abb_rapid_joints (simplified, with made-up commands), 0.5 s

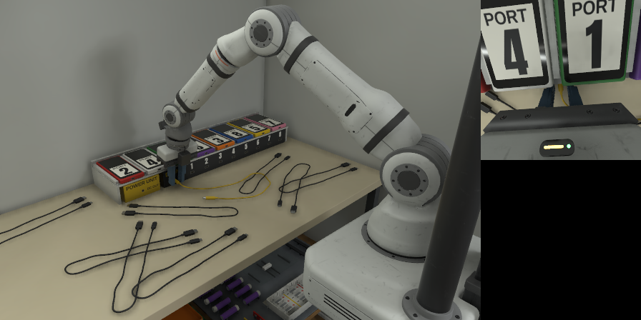R joints -15 50 86 -4 35 17, 695 159 27, 17 0 -98, 3 -100 0, 23. Torso joints 544. Base. Camera -250 708 600, 69 -58 -43, -65 -76 0
MoveAbsJ [-14.9,49.7,85.7,-4.2,35.0,16.6], v10, fine, tool0;
g_MoveTo 22.6;
Set_torso [543.7];
Set_base [0.0,0.0,0.0];

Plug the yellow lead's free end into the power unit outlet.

MoveAbsJ [-14.6,43.4,92.8,-1.4,33.8,4.5], v100, fine, tool0;
